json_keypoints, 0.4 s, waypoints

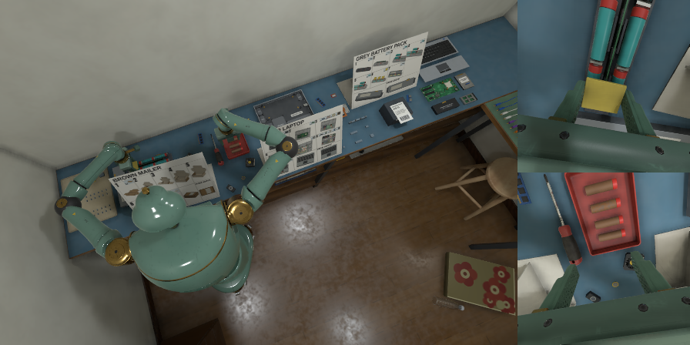R 465 -304 162, 0 0 -100, 0 -100 0, 73. L 563 221 40, 0 0 -100, -100 1 0, 50. Base. Camera -105 -274 1354, 29 -8 -95, -34 -94 -2
{"right": {"points": [464.9, -303.8, 281.5, 464.9, -257.3, 161.5, 464.9, -350.3, 161.5]}, "left": {"points": [562.5, 220.5, 159.8, 527.4, 221.3, 39.8, 597.7, 220.4, 39.8]}, "base": [0.0, 0.0, 0.000]}

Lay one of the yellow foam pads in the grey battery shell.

{"right": {"points": [465.1, -304.4, 281.6, 464.7, -258.0, 161.6, 465.7, -351.0, 161.7]}, "left": {"points": [564.0, 219.1, 152.5, 530.7, 219.9, 32.5, 597.5, 219.0, 32.6]}, "base": [0.0, 0.8, 0.000]}
